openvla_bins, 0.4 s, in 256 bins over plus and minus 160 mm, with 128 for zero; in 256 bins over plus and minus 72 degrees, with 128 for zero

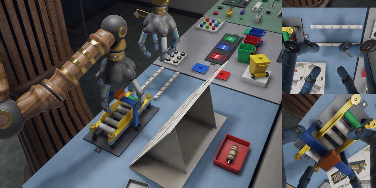R -80 14 1068, 1 78 63, 85 33 -42, 147, tips 0 -83 179, 70 0 179, 0 83 179, -71 0 179. L 76 -177 1207, 2 77 64, -22 -62 76, 70, tips 0 45 179, 44 0 179, 0 -44 178, -44 0 179. Base. Camera 827, -3 -77 -63

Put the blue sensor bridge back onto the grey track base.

130 126 132 128 128 128 172 128 125 128 131 128 128 128 132 128 124 128 128 128 128 128 128 128 128 91 128 128 128 128 128 128 128 128 128 128 128 128 128 128 128
